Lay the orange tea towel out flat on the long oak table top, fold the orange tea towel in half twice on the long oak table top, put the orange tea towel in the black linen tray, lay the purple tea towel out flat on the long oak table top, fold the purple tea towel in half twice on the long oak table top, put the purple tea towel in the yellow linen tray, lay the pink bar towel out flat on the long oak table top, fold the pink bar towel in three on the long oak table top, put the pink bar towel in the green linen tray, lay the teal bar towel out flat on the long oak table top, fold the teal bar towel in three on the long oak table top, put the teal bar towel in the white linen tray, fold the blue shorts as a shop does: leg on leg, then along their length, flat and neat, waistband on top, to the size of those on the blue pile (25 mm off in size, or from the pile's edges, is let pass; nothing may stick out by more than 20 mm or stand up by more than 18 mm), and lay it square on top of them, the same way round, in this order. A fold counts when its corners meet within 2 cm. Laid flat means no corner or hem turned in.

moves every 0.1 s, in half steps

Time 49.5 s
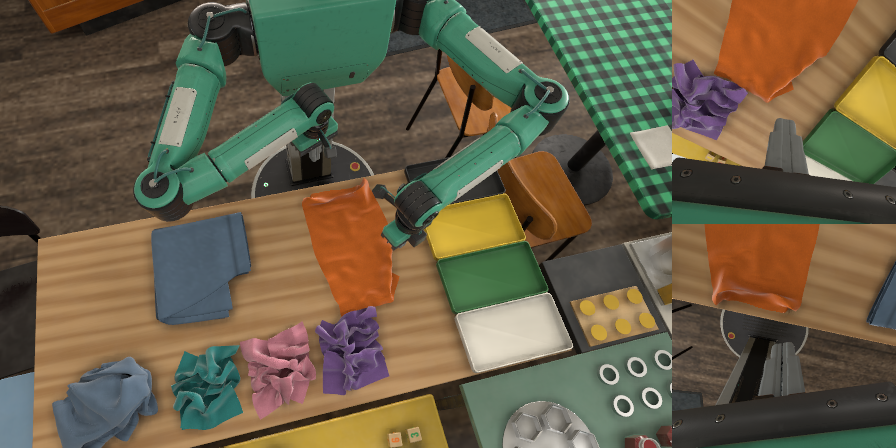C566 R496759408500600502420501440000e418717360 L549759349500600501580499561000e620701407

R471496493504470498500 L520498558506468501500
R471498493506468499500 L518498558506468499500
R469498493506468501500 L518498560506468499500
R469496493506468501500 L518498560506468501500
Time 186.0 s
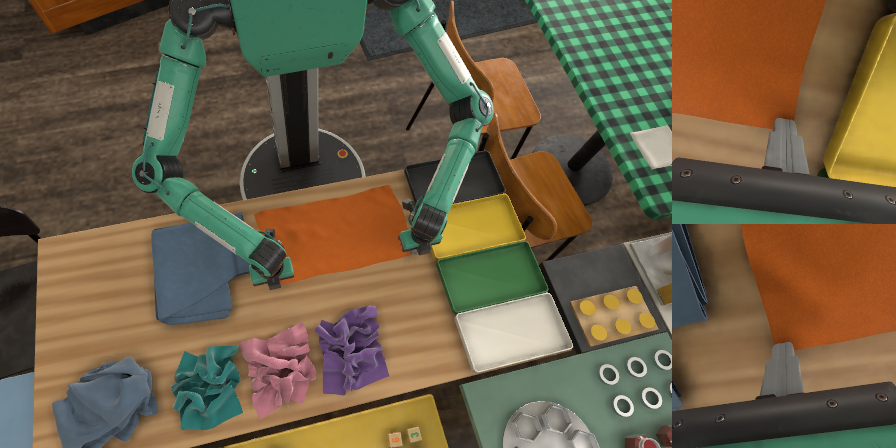C566 R468821342500600500597500523000e394762399 L570822367500600500597500524000e608763452

R499454530 L487454527
R501444552e477498508 L477444548
R499438566e475498512 L470438557
R499438570e477496510 L468434557
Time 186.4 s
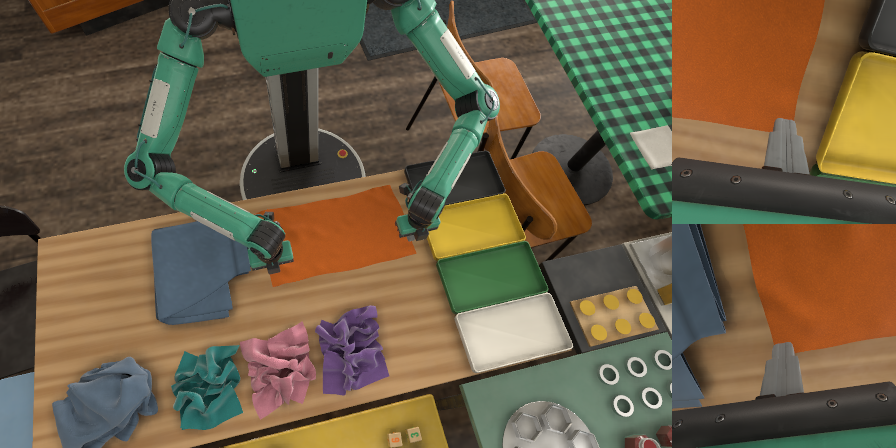C566 R468810351500600499597500523000e389761401 L566811375500600500597500524000e612761456

R500440564 L468434555
R502440562 L472438556e513498513
R502440562e483480492 L470438555e518484506
R500444560e476458482 L473444554e524470500
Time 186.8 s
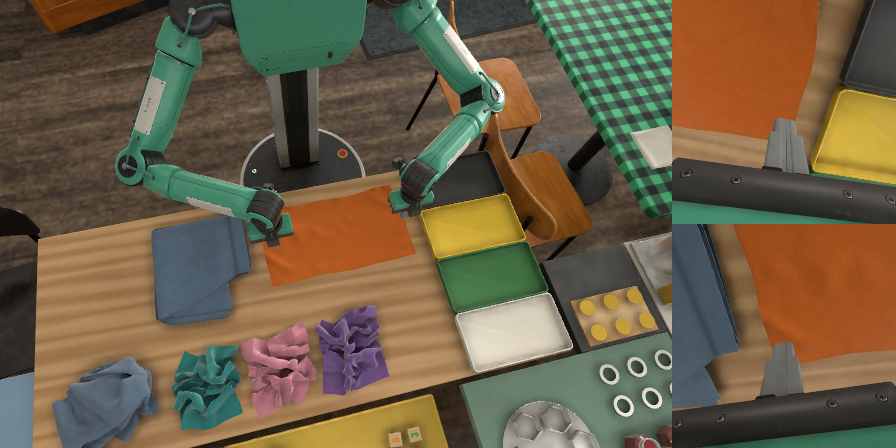C566 R468797365500600499597500523000e384759401 L560797386500600500597500524000e616758459

R500462540e484462482 L483464534e516476498
hold
hold
R500500500
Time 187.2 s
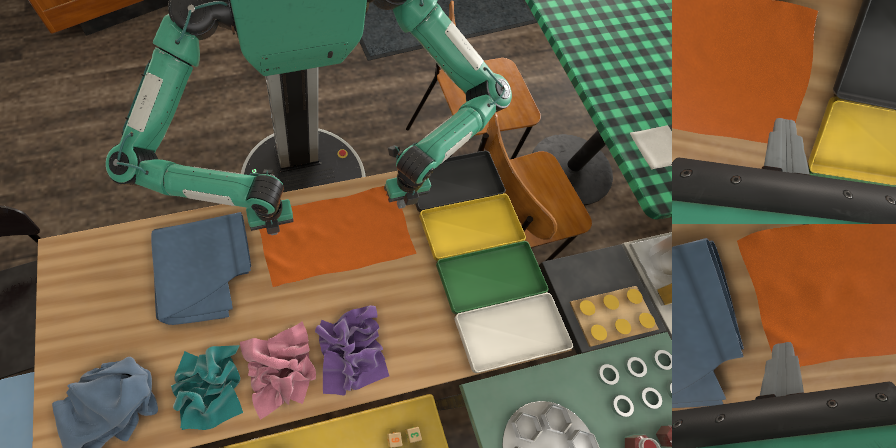C566 R468793369500600500597501523000e382754399 L558793391500600500597500524000e619755459

R497498508500500500540 L497496508500500500540
R494490542500500500540e484488500 L486490541500500500540e517480508
R489484575500500500540e472478503 L475484574500500500540e526476519
R485480591500500500524 L471480592500500500521
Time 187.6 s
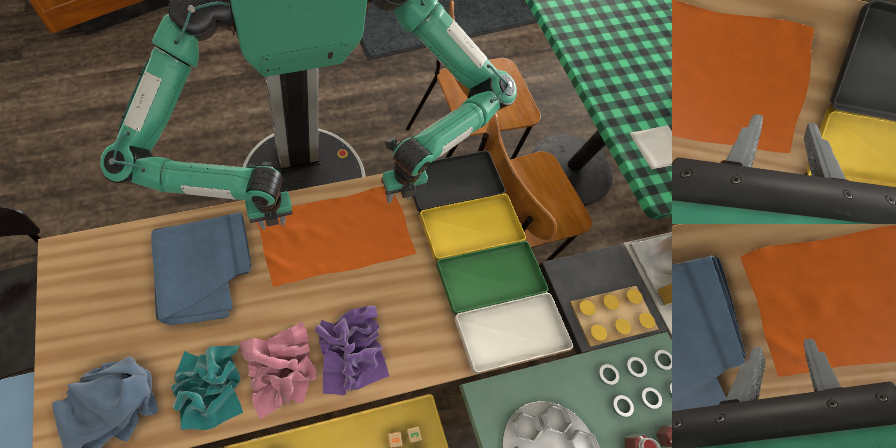C566 R467791377499600500597501523050e378751400 L555791398500600500597500524053e622752461

R485482593 L471482594500500500500e522488526
R485484593500500500500e476482504 L471484590e522478518
R486484585e478476500 L472484580
R491490553 L481490550
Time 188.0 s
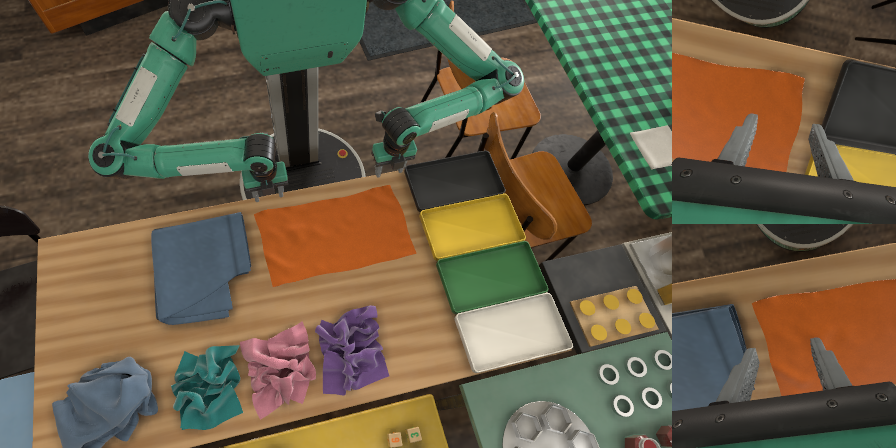C566 R464787396500600499597501523056e373748402 L549788417500600499597500524056e626749466

hold
L500500504
R500498500
R500498502 L500500502
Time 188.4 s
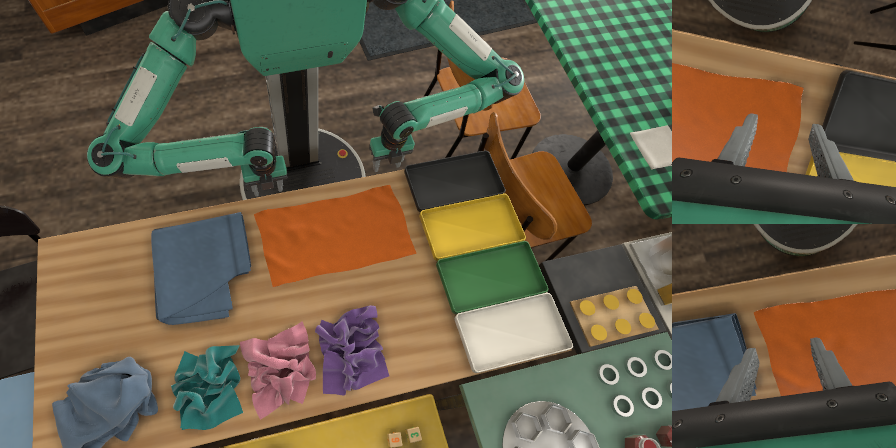C566 R464787399499600500597501523056e373748402 L548788419500600500597500524056e626749467

R500508504e500510498 L500508502e500510498
R500524504e502526498 L500522502e500524498
R500538502e500538500 L500538502e500538500
R500548500e500544502 L500548500e500544502
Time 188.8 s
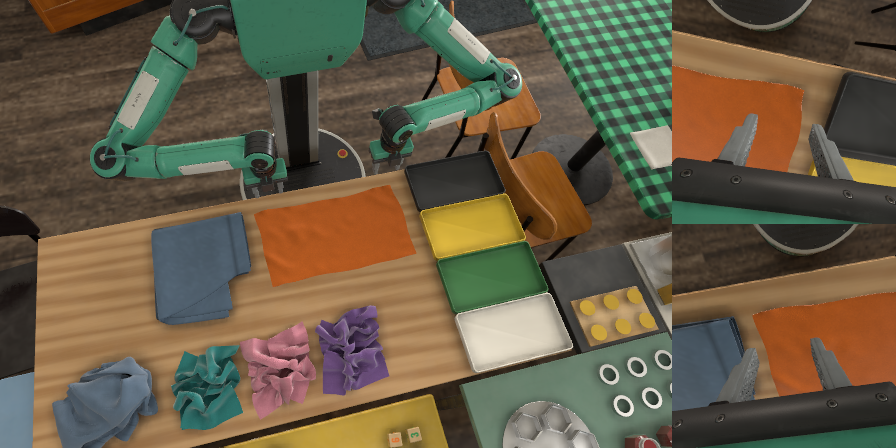C566 R464792399500600500597501523056e373753402 L548793419500600500597500524056e626754467

R500550500e500546502 L500550502e498546502
R500544502e500542500 L498544502e500542500
R500538504e500540498 L498536502e500540498
R500538502e500540498 L500536502e500542498
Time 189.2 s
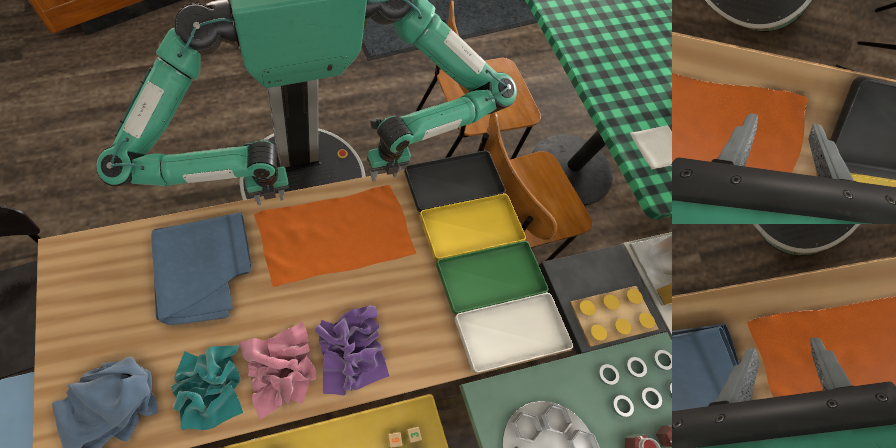C566 R464802399500600500597501523056e372762402 L548803419500600500597500524056e626763467

R500532502e502540498 L500532502e500540498
R500520502e502530496 L500522502e500530496
Re502512498
hold
